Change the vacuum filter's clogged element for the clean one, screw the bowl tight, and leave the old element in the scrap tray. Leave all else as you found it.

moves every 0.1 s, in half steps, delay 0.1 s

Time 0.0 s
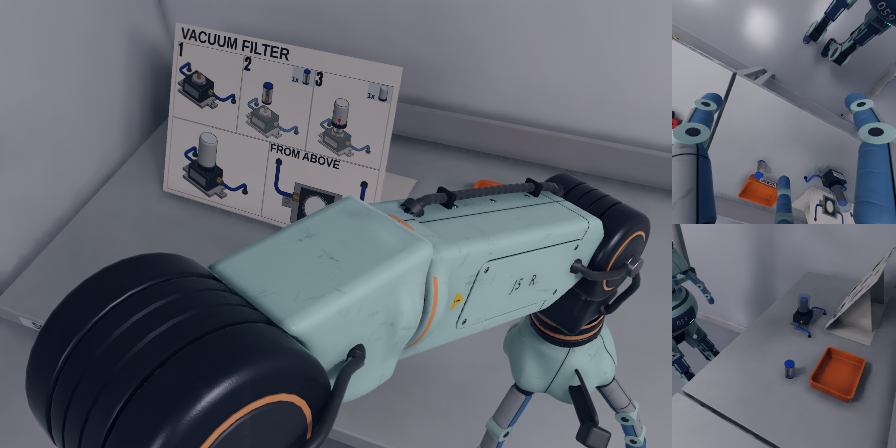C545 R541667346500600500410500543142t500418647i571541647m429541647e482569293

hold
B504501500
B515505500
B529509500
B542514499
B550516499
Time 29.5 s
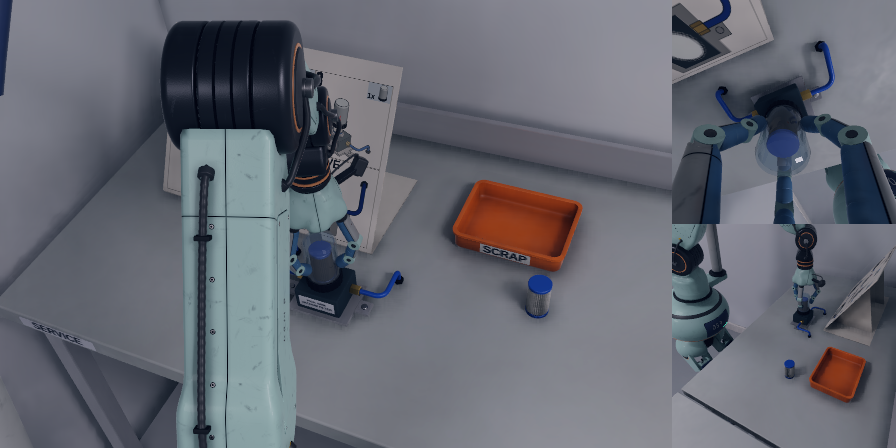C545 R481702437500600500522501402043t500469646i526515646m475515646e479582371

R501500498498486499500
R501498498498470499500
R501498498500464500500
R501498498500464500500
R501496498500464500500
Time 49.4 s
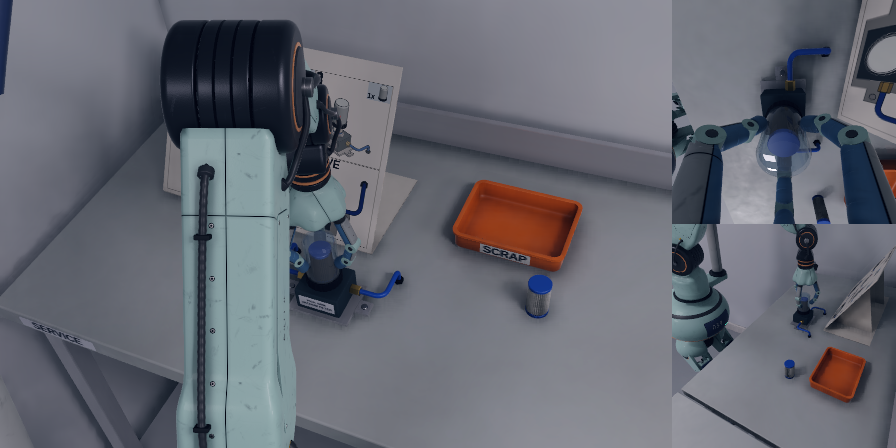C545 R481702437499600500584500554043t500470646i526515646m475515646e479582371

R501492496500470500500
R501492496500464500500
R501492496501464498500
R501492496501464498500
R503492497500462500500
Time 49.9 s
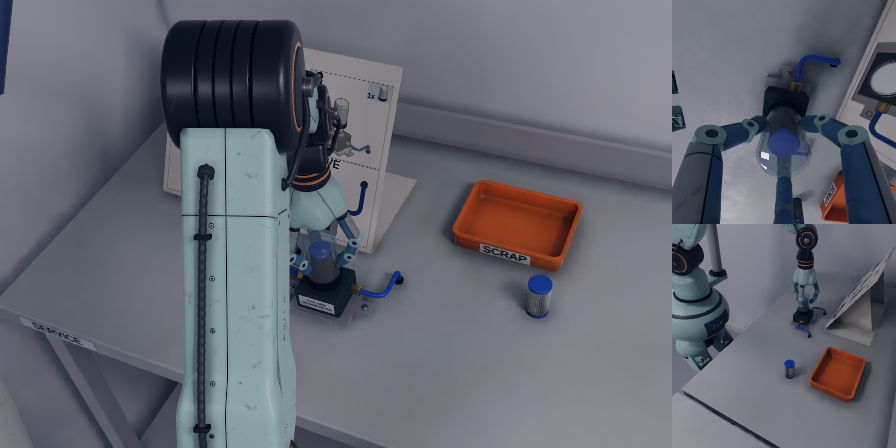C545 R481702437500600500566500575043t500470646i526515646m474515646e479582371

R503492497500462500500
R503492499500464500500
R503492499500464500500
R503492497500464500500
R503492499500462500500
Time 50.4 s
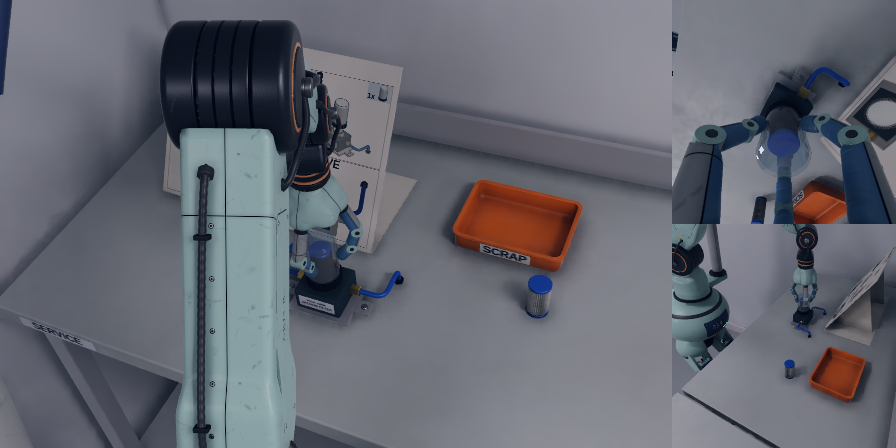C545 R481702437500600500537500593043t500470646i526515646m474515646e479583371

R503492499500462500500
R501492496500464500500
R501492496500464500500
R501492498500464500500
R501492498501464498500
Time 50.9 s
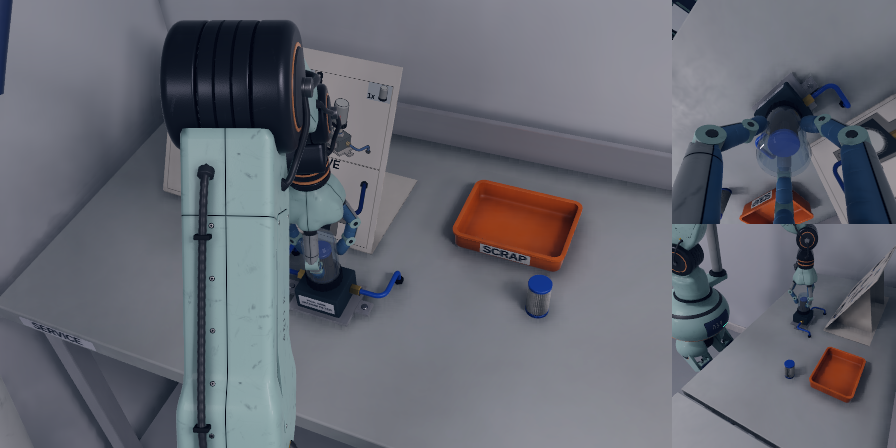C545 R481702437500600499503501600043t500470646i526515646m474515646e479583371

R501492498501464498500
R501492498500464500500
R503492499500462500500
R503494499500462500500
R501494498500464500500
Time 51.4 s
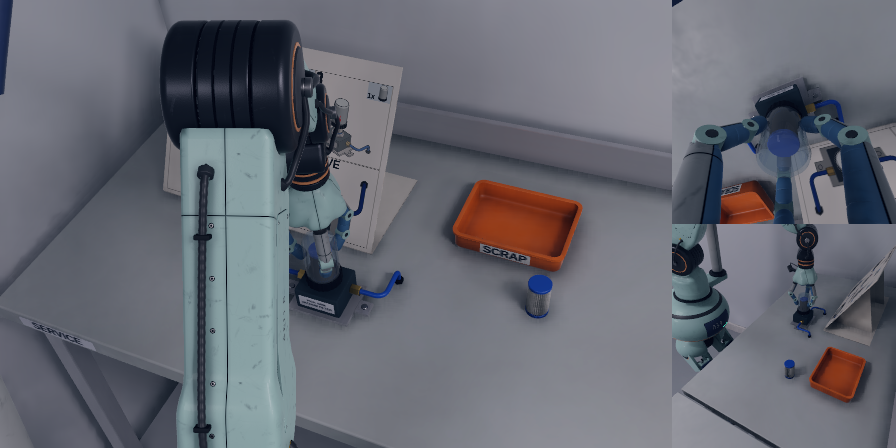C545 R481702437500600499469501595043t500470646i525515646m474515646e479583372

R501494498500464500500
R501494498500464500500t500526489m530479482
R501492498502464501500
R503492499502464501500
R503492499500464500500
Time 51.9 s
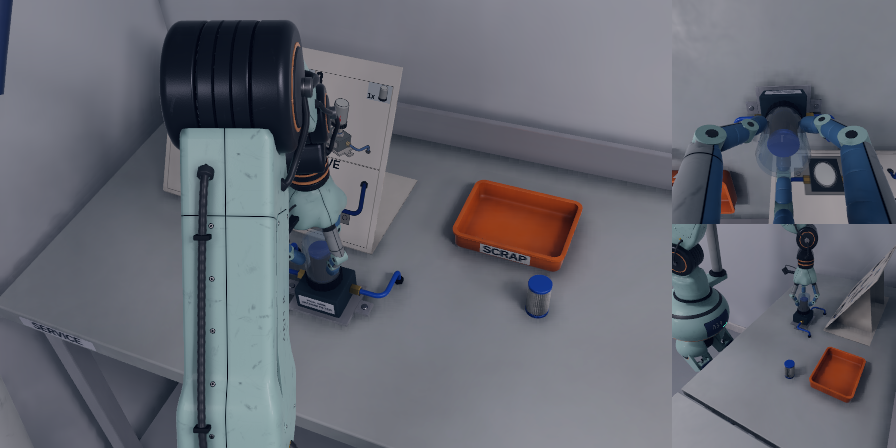C545 R481702437500600500439500580043t500470646i525515646m474515646e479582371

R501492498500462500500
R501492498500466500500
R501492498500478500500
hold
Ri471479481m531480481
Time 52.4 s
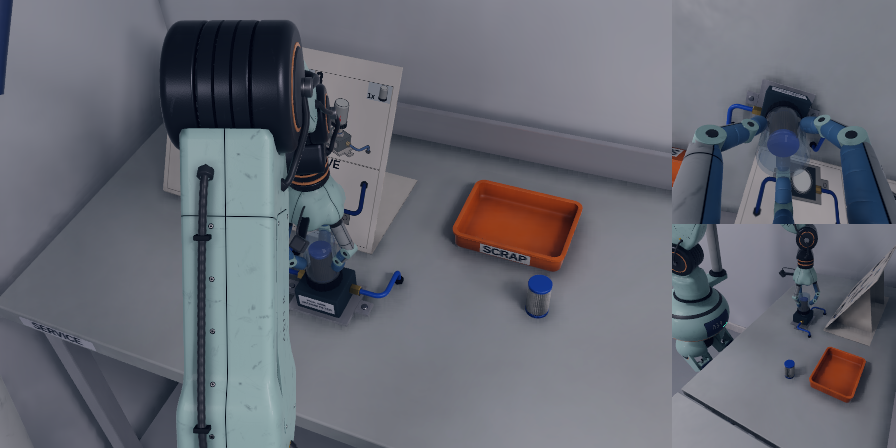C545 R481702437500600500421500561043t500470646i524515646m473514647e478582371

hold
hold
R503492499500484500500
R501492498500468500500
R501492498500464500500
R501492498500464500500
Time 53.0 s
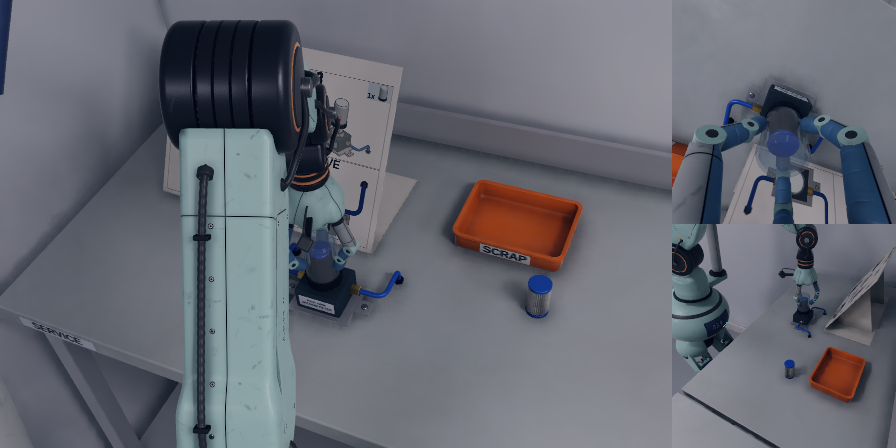C545 R481702437500600500412500548043t500470646i524515646m473514647e478582371

R501492498500462500500i472478481m532481481
R503494497500462500500
R503494497500464500500
R501492496500464500500
R501494498500462500500
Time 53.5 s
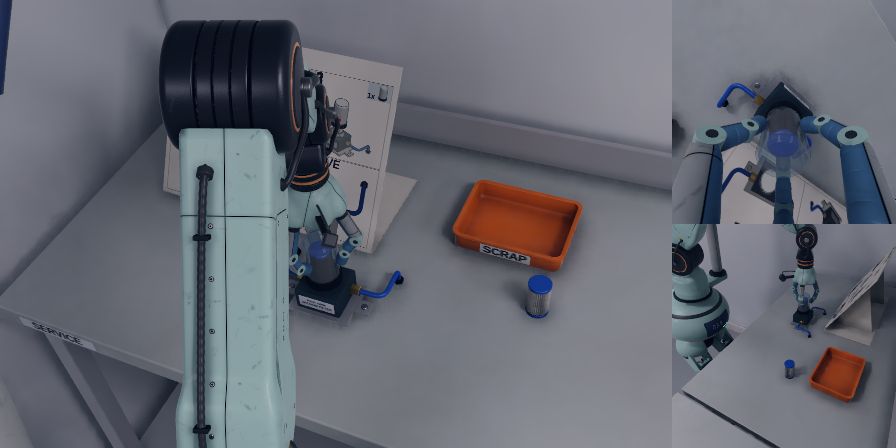C545 R481702437500600500401500516043t500470646i524515646m473514647e478582371

R503494499500462500500
R503494499500462500500
R501496498500462500500
R501496498500464500500
R501496498500464500500
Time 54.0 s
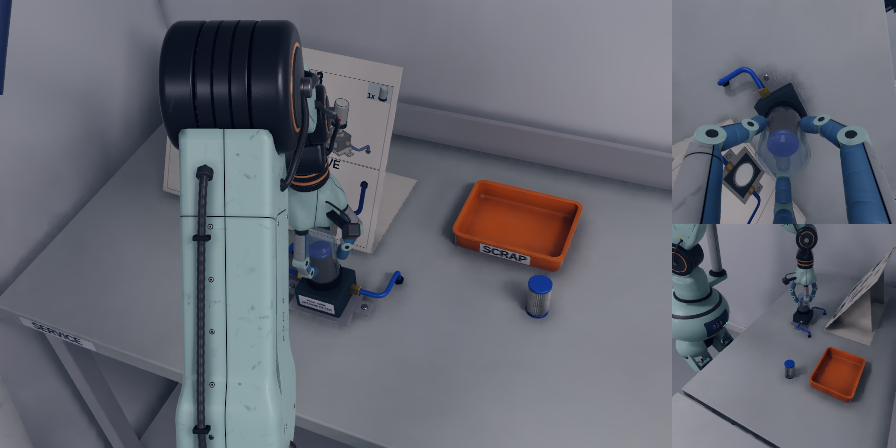C545 R481702437500600500402500481043t500470647i525515646m473514647e478582371

R503494499500462500500
R503494499500462500500
R503494499500464500500
R503494499500464500500
R503494499500462500500
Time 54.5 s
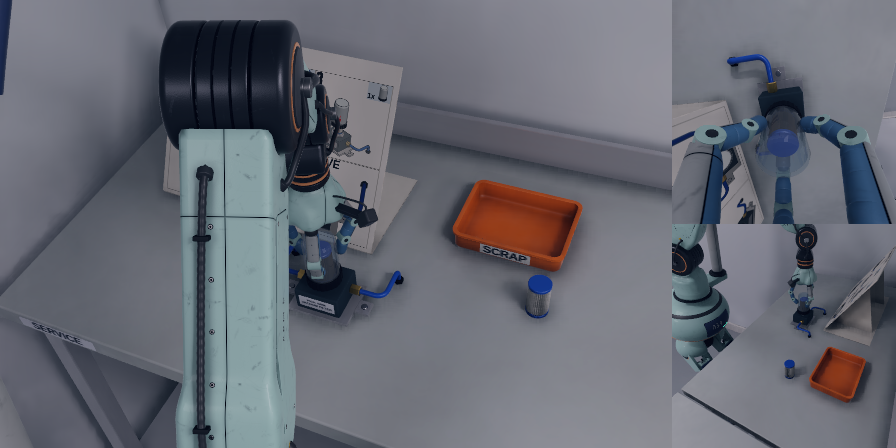C545 R481702437500600500414500449043t500470647i525515646m473514647e479582371

R501494498500462500500
R501494498500462500500
R503492499500462500500i472478481m532482481
R503492499500464500500
R501492498500464500500
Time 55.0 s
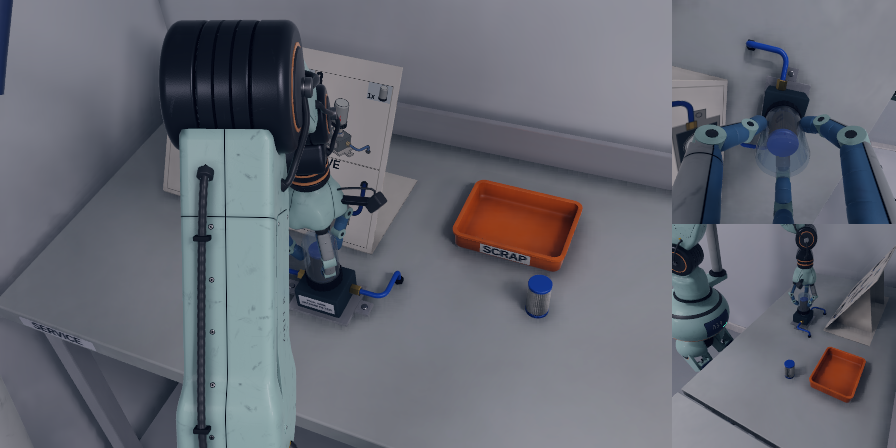C545 R481702437500600500437500422043t500469647i525514646m473514647e479582371

R501492498500462500500
R501492498500462500500
R500492500500464500500
R500492500500466500500
R500492500500478500500
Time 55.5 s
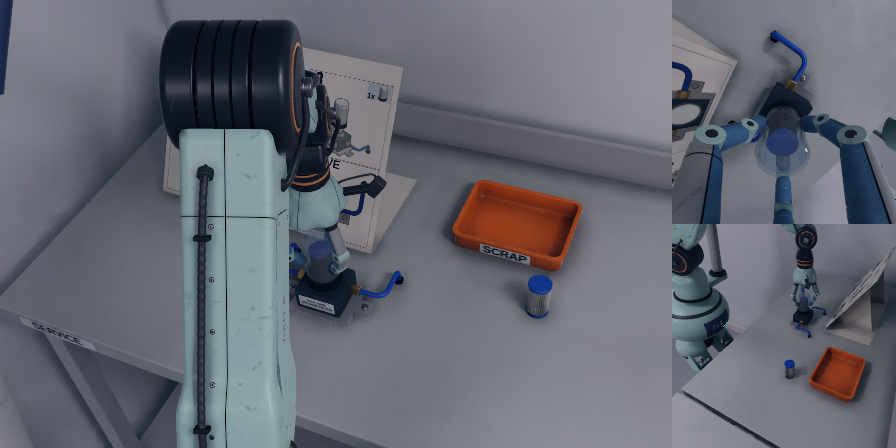C545 R481702437500600500467500406043t500469647i525514646m474514646e479582371

R500492500500492500500
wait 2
Rt500514495i484488492m517490492
Rt500499500i499500500m500499500
Rt500498500i502501500m498501500
Rt500496500i503502500m497502500
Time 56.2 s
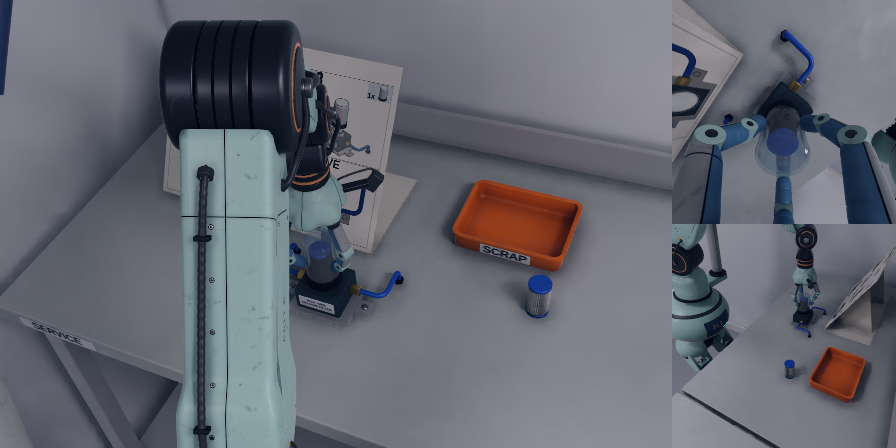C545 R481701437500600500473500404046t500468647i526515647m473515647e479582371

Rt500491499i509505499m492505499
Rt500485499i515509499m486509499
Rt500489500i512507500m489507500
Ri507504500
Rm498501500
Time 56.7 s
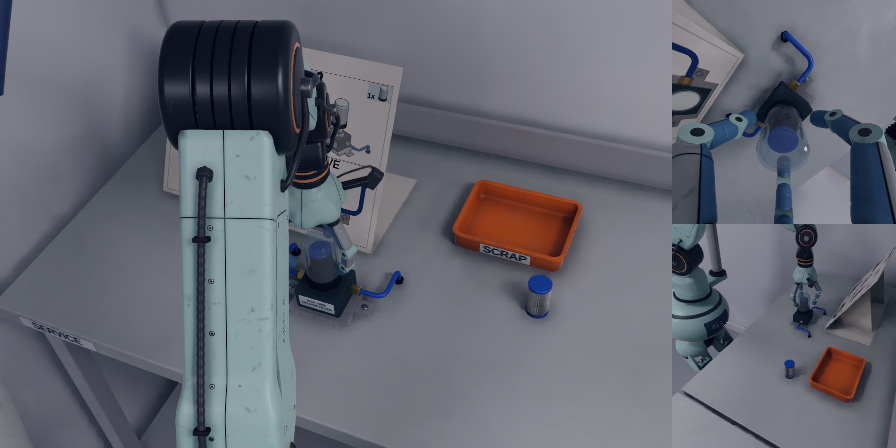C545 R481701437500600500473500404076t500454646i540522646m460523646e479582371

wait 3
R500502500
R501506498
R501506498
hold
hold
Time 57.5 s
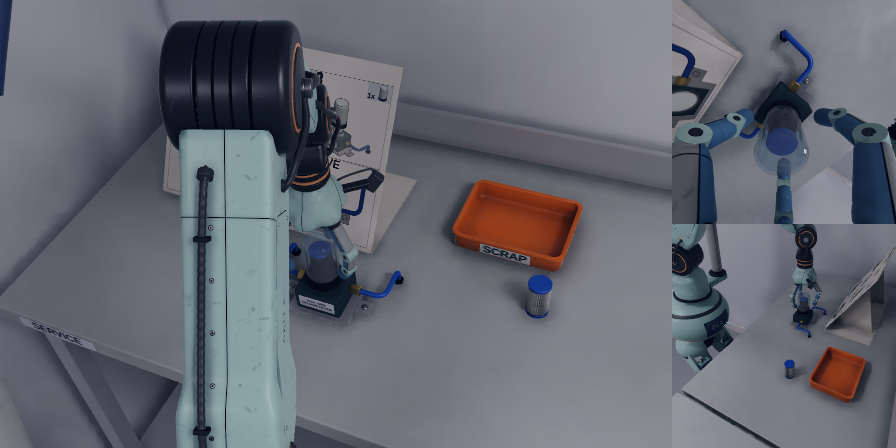C545 R481702437500600500473500404077t500453647i541523647m459523646e479582371

R500500500500546500500
R500502500500592500500
R499500502500606500500
R499500502500606500500
R499500502500608500500
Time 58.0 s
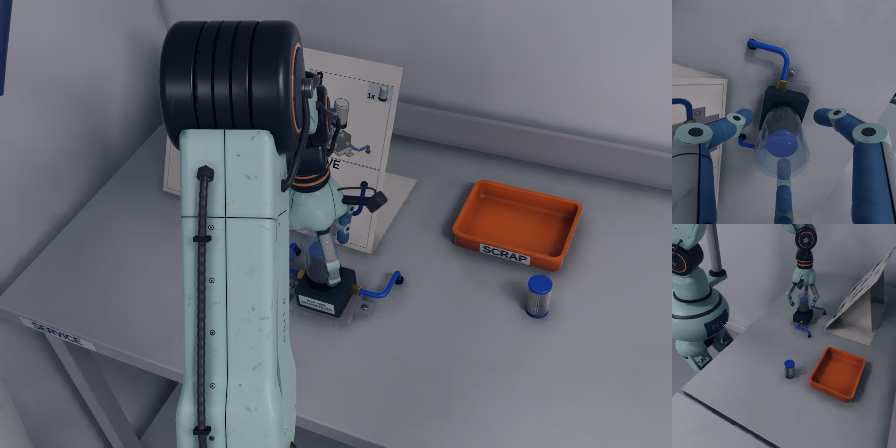C545 R481702437500600500421500439077t500453647i541523647m459523646e479582371

R500500500500610500500
R500500500500608500500
R500500500500608500500
R500500500500610500500
R500500500500608500500
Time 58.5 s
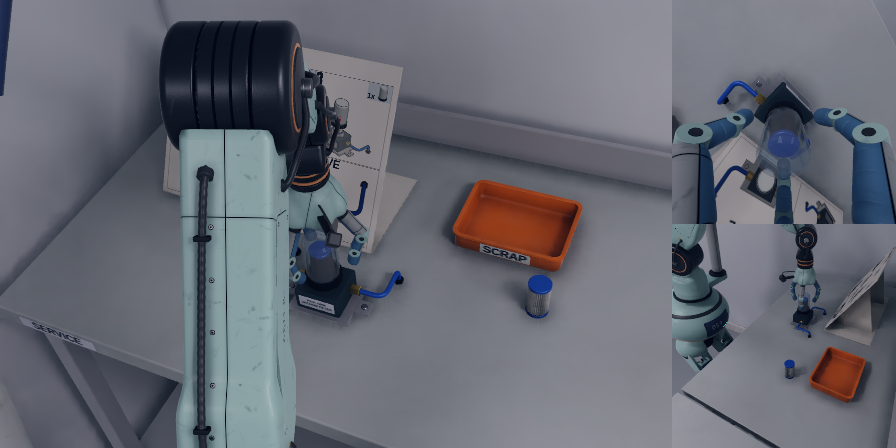C545 R481702437500600500407500537077t500453647i541523647m459523646e478582371

R500500500499608502500
R500500500499608502500
R500498500500610500500
R500498500500608500500
R498500499500610500500
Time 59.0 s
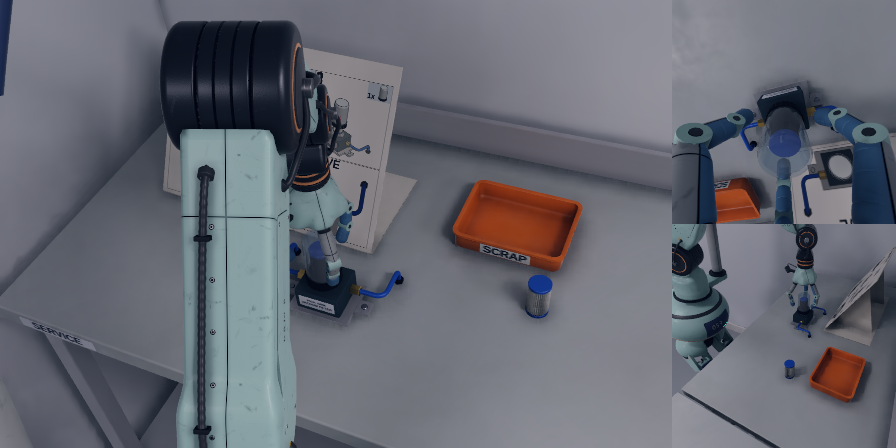C545 R481702437500600500484500599077t500453647i541523647m459523646e479582371

R500500500500610500500
R500498500500608500500
R500498500500608500500
R500500500500608500500
R503502499500608500500
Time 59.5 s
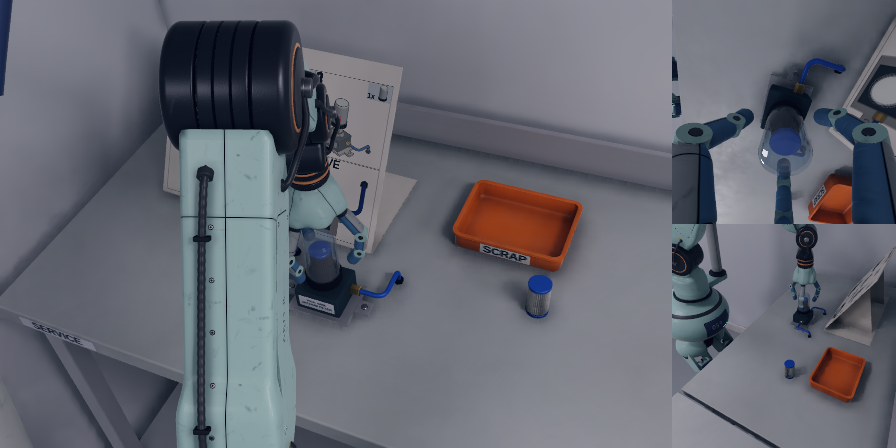C545 R481701437500600500577500564077t500453647i541523647m459523646e479582371

R503500499500610500500
R500500500500608500500
R498500499500608500500
R499500502500610500500
R499500502500610500500
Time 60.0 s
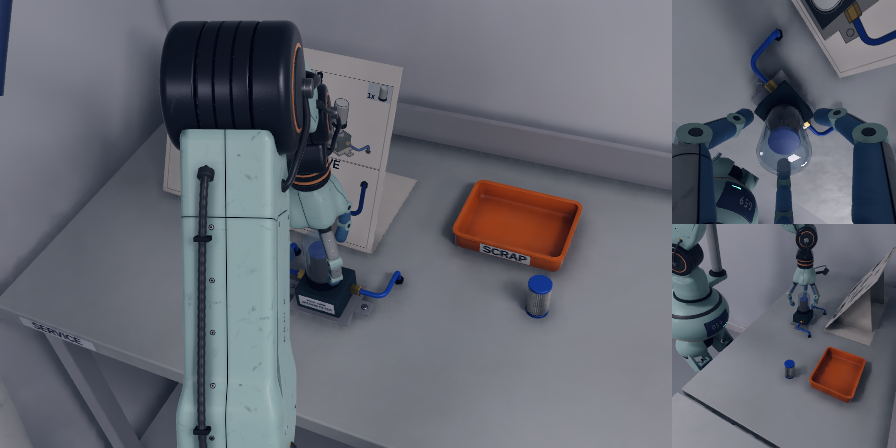C545 R481702437500600500594500466077t500453647i541523647m459523646e479582371

R500500500500608500500
R501500498501608498500
R500500500501600498500
R499500502500562500500
R500500500500522500500
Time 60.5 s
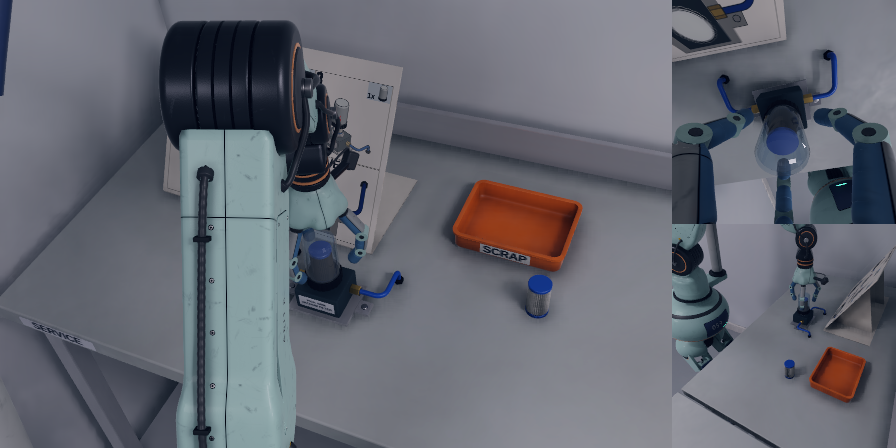C545 R481702437500600500526500403077t500453647i541523647m459523646e479582371

hold
hold
Rt500505500i495498500m504498500
hold
Rt500505500m504498500
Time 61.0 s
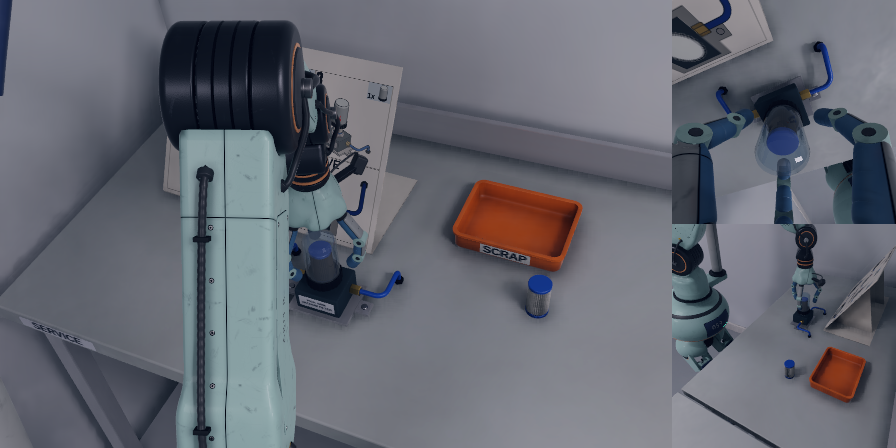C545 R481702437500600500522500402074t500455647i539522647m461522646e479582371

Rt500505500i496498500m504498500
Rt500505500i496498500m504498500
Rt500505500i496497500m504498500
Rt500506500i496497500m504498500
Rt500506500i496497500m504498500
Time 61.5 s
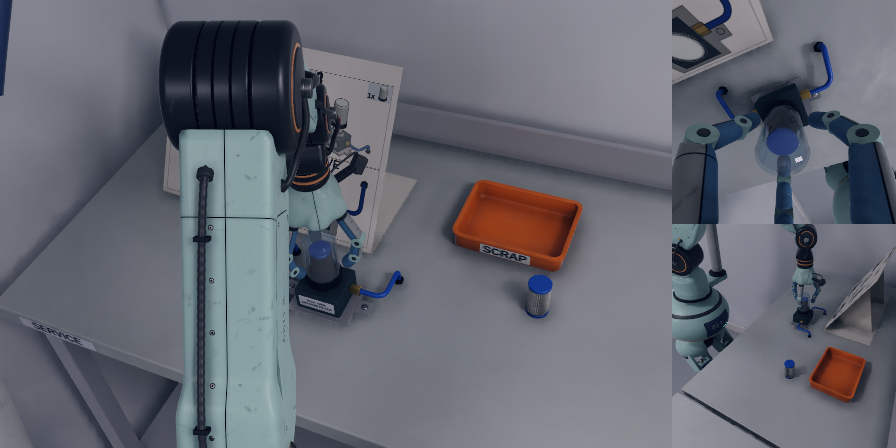C545 R481702437500600500522500402060t500463647i533519647m466520647e479582371

Rt500506500i495498500m504497500
Rt500506500i495498500m504497500
R500500500t500500499i495498500m504497500
Rt500500499i496497500m504498500
Ri500499500m504498500
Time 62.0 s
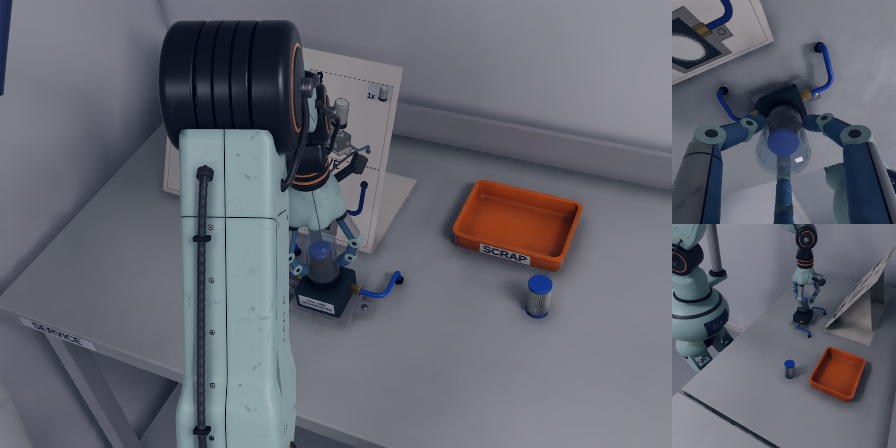C545 R481702437500600500522500402049t500467647i527516647m472516647e479582371

Rm502500500
Rt500511497i487493495m512494496
Rt500520493i475486488m523487489
Rt500527489i467482481m531482482
R500498500500498500500t500526489
R500494500500490500500
R501490498500480500500
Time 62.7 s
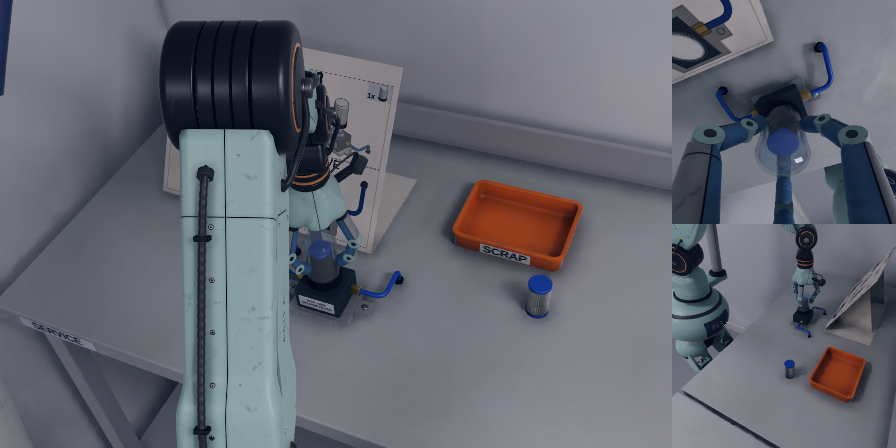C545 R481702437500600500524500403044t500469646i525515646m474514646e479582371

R501490498500460500500
R500492500500442500500
R498492499500434500500
R499492497500432500500
R499492497500434500500
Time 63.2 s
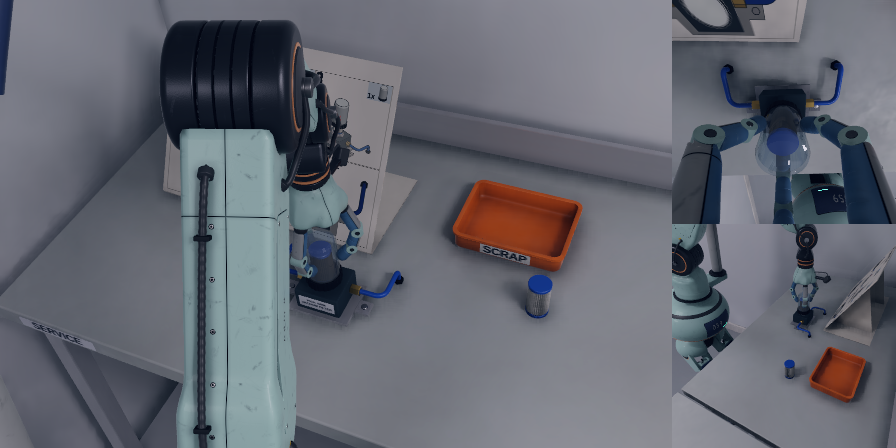C545 R481702437500600500565500424043t500469646i525515646m474514646e479582371

R499494497500432500500
R499492497500432500500
R499492497500434500500
R499492497500434500500
R499492497500432500500i470481482m531484482
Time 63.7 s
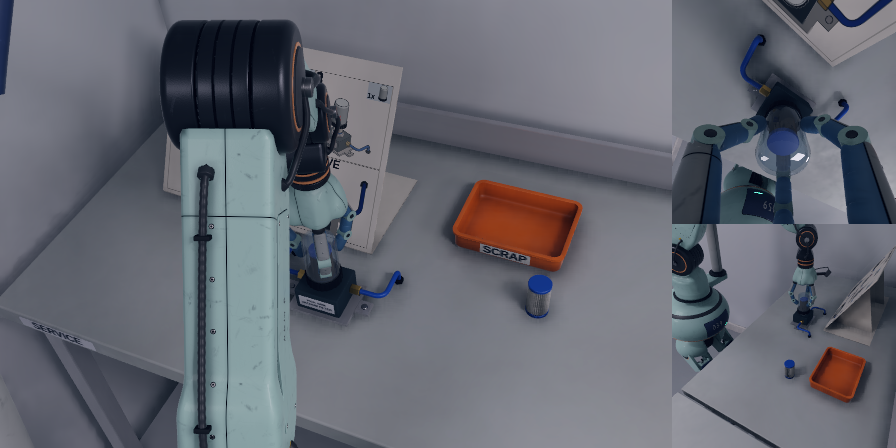C545 R481702437500600500597500477043t500469646i525515646m474514646e479582371

R497492497500432500500
R497492495500434500500
R499492497500434500500
R499492497498434499500
R499498497498432499500
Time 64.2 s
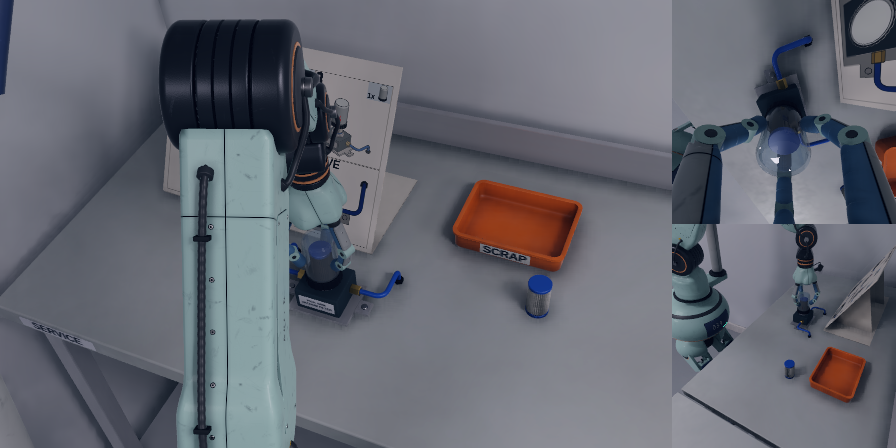C545 R481700437500600501592500540043t500470646i525515646m475515646e478582370

R500502500500432500500
R499502502500434500500
R500500500500434500500
R500500500500434500500
R500500500500434500500
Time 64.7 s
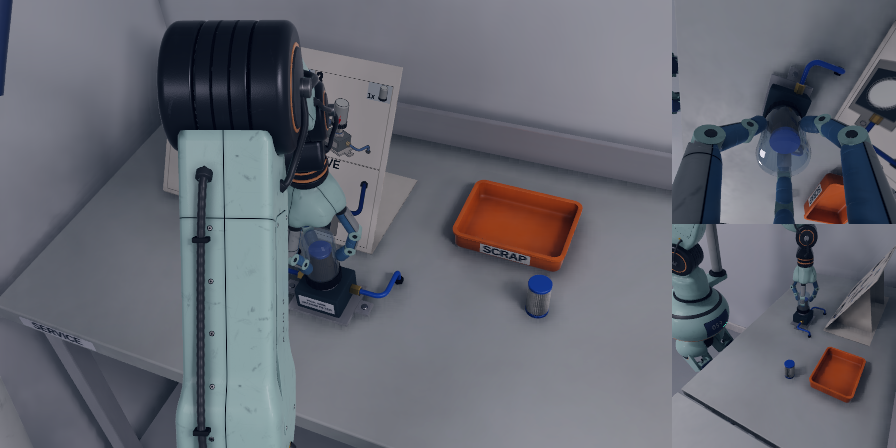C545 R481701437500600500549500587043t500470646i525515646m475515646e478582370

R500500500500434500500
R500500500498438499500
R502498501498462499500
R500500500500486500500
R500500500
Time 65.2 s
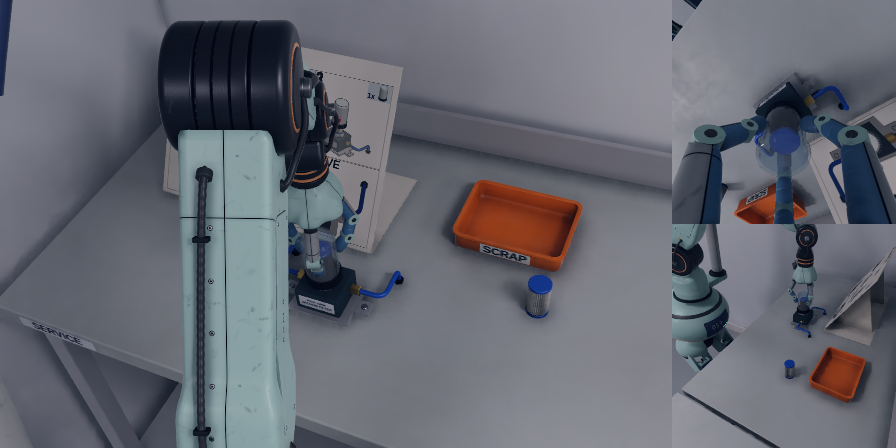C545 R481701437500600500503500600043t500470646i525515646m475515646e478582371

hold
hold
hold
R500494500
R500488500
R500486500
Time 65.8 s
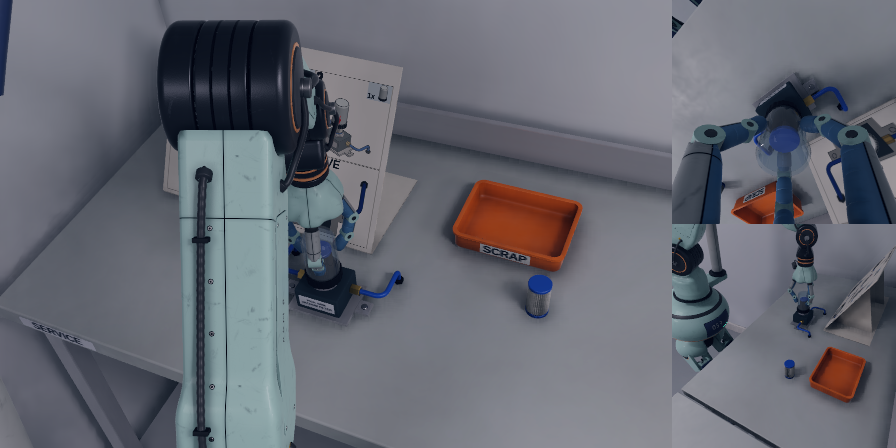C545 R481699437500600500502500600043t500470646i525514646m475515646e478582370

R500488500
R500488500i468482481m529482483
R499486502
R499478502
R500472500
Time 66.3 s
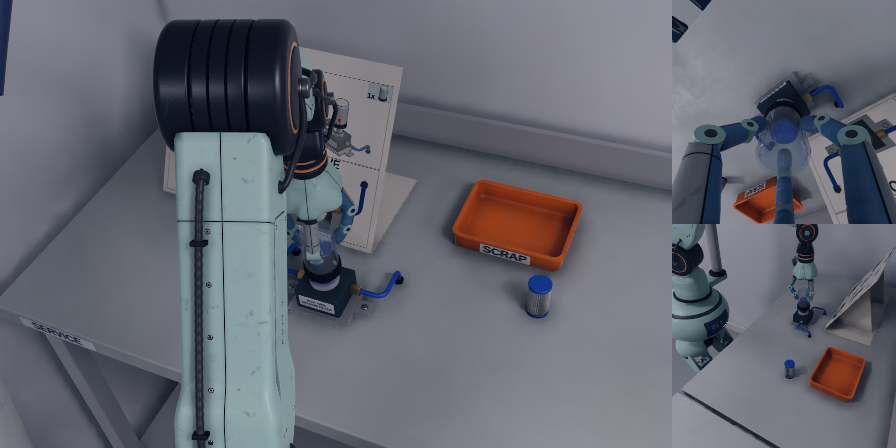C545 R481695438500600500502500600043t500470646i526514646m475515646e478580368

R501468498
R502466501
R501466498
R501466498
R501464498
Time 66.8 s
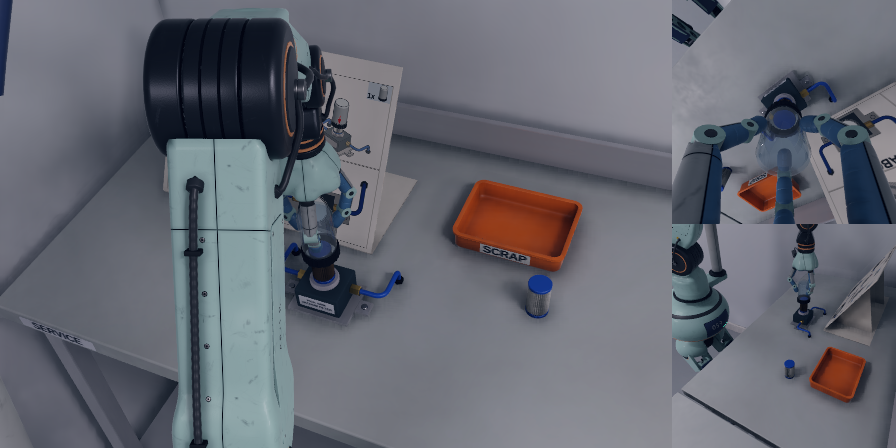C545 R481686437500600500502500600043t500470646i526514646m475515646e478577363

R501468498i468483481m529481483
R509478490
R520486483
R524490478
R524492478
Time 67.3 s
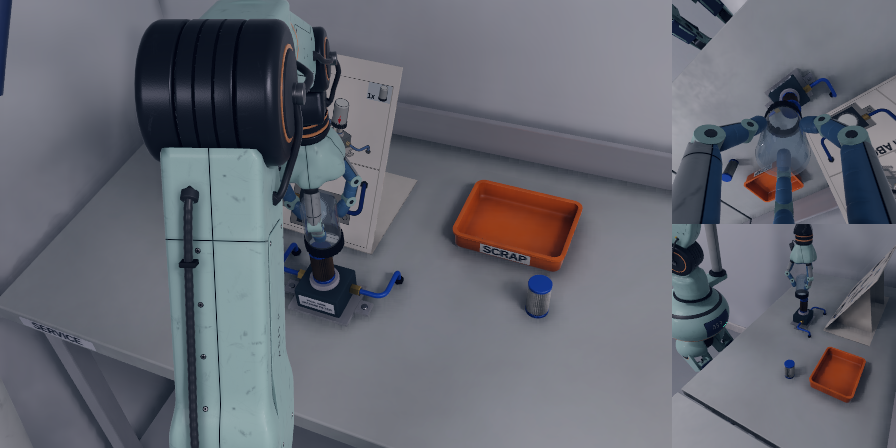C545 R484680434500600500502500600043t500470646i525515646m475514646e479575358

R532500472
R542508467
R547512463
R550512461
R550510461
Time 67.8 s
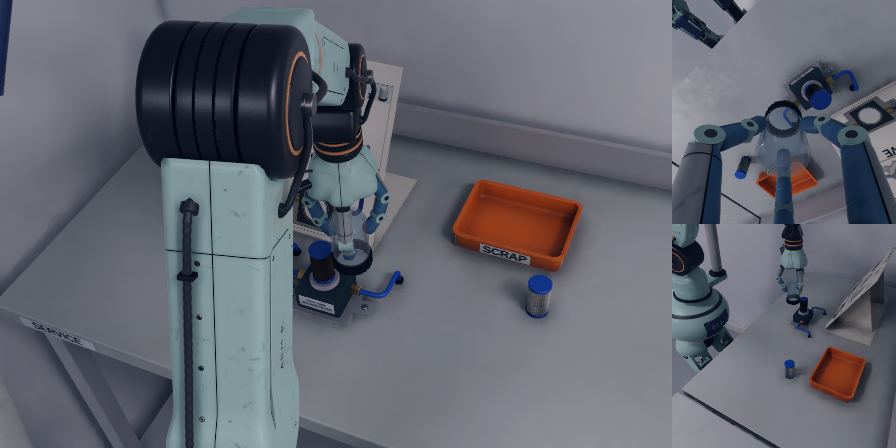C545 R495682425500600500502500600043t500470646i525515646m474514646e481572353

R550510461
R547512463
R545510464
R544506461
R542508461
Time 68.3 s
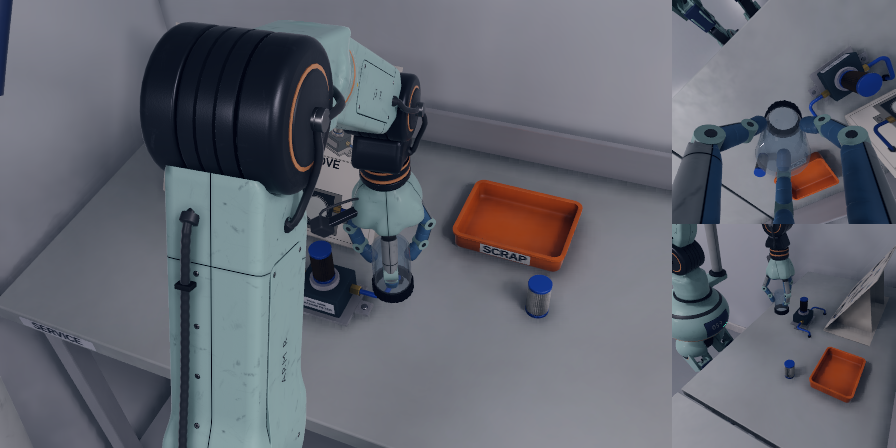C545 R508685414500600500502500600043t500470646i525515646m474514646e484571348

R534516471
R524524478
R519530481
R519532481
R519530481
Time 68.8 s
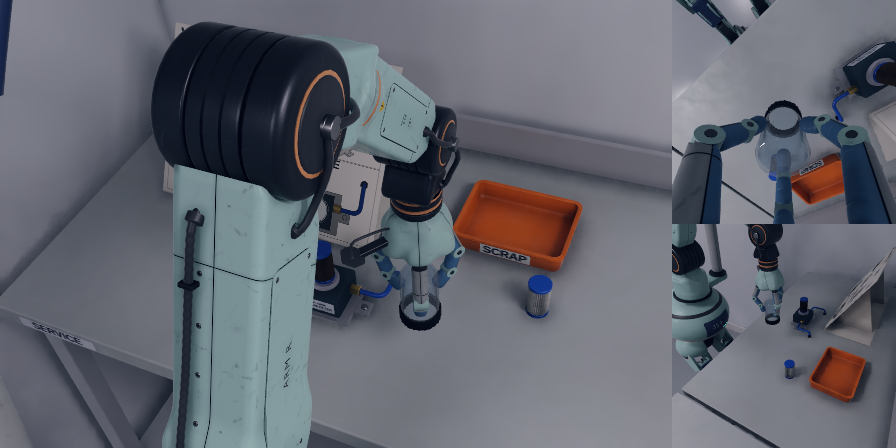C545 R516692407500600500502500600043t500470646i525515646m474514646e486572349

R519528481
R512532487
R506540495
R500542500
R498540499
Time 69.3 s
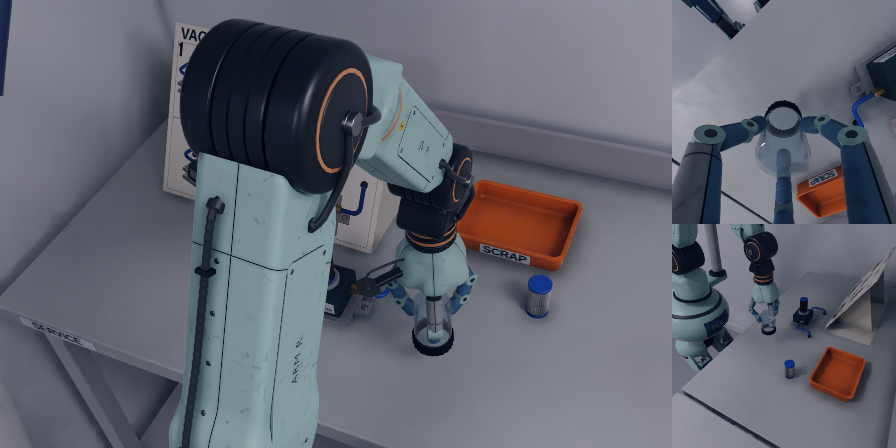C545 R518702404500600500502500600043t500470646i525515646m474514646e490574354

R498540499
R500538500
R500522500
hold
hold
